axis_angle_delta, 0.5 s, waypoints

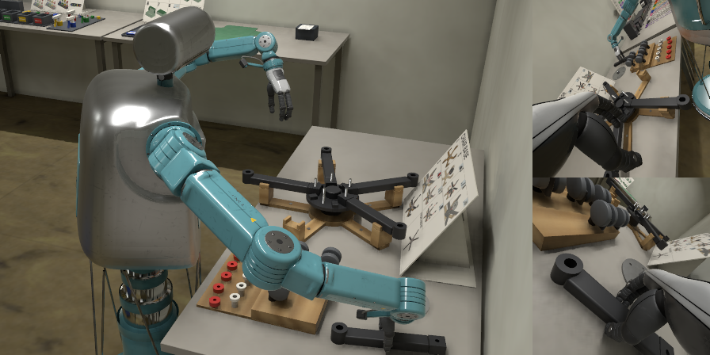R 496 -461 12, 0 0 -100, 40 92 0, 30, tips 15 23 124, 23 67 125, 6 68 125. L 474 350 244, 0 0 -100, -26 97 0, 55, tips 15 -12 125, 24 -82 126, 6 -82 126. Base. Camera -55 -1386 941, 24 86 -46, 96 -26 2

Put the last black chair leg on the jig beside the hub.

right position: -0.1 0.5 2.1; rotation: -0.08 -0.08 -0.99 0.6; gripper: 1.3; thumb: 0.3 2.9 -0.9; index: -0.2 -1.6 -0.4; middle: -0.1 -1.4 -0.5
left position: 0.0 0.0 0.0; gripper: 5.4; thumb: 0.0 0.0 0.0; index: 0.0 0.1 0.0; middle: 0.0 0.1 0.0
base: 0.0 0.0 0.0
